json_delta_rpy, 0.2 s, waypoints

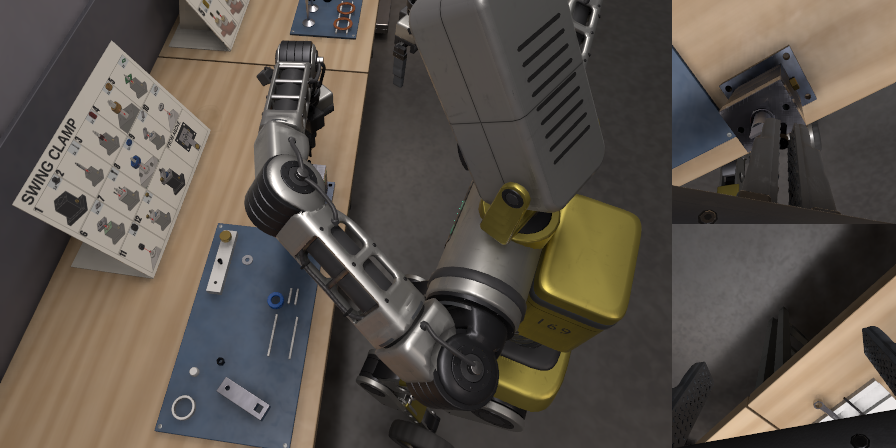R 309 -360 234, 0 0 -100, 25 97 0, 110. L 444 -121 173, 0 0 -100, -40 -91 0, 8. Base. Camera 108 393 898, 24 -44 -87, -90 -44 -2

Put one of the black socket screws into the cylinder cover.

{"right": {"position": {"x": -0.3, "y": -0.1, "z": 0.1}}, "left": {"position": {"x": -1.1, "y": -2.0, "z": -18.0}, "rotation": {"roll": 0.1, "pitch": 0.0, "yaw": 2.4}, "grip": 0.00}, "base": {"forward": -0.1, "left": 0.0, "turn_left": 0.0}}
